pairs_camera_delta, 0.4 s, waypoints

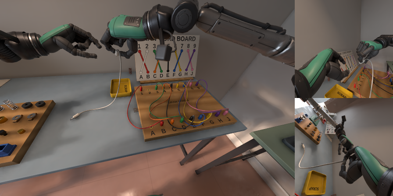R -103 -150 329, -45 24 86, -87 -33 -36, 2, tips 18 34 106, 20 57 109, 6 44 63, -10 43 56, -22 42 51. L -181 -165 339, 83 33 44, -32 94 -11, 12, tips 15 -28 124, 15 -66 126, 7 -43 74, -10 -40 66, -22 -39 59. Base. Camera 1166, 6 -73 -69

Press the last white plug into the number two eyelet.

R: position x=+53 y=-8 z=+27 rotation rx=-22.6 ry=+5.7 rz=-12.3 grip=-2 thumb thumb_x=+1 thumb_y=+8 thumb_z=-4 index index_x=+1 index_y=-9 index_z=-5 middle middle_x=+0 middle_y=+0 middle_z=+0 ring ring_x=+0 ring_y=+0 ring_z=+0 little little_x=+1 little_y=-1 little_z=+1 | L: position x=-37 y=+51 z=+2 rotation rx=-12.0 ry=-24.7 rz=-4.2 grip=+1 thumb thumb_x=+0 thumb_y=+0 thumb_z=+0 index index_x=+0 index_y=+0 index_z=+0 middle middle_x=+0 middle_y=+0 middle_z=+0 ring ring_x=+0 ring_y=+0 ring_z=+0 little little_x=+0 little_y=+0 little_z=+0 | base forward=+0 left=+0 turn_left=+0.0
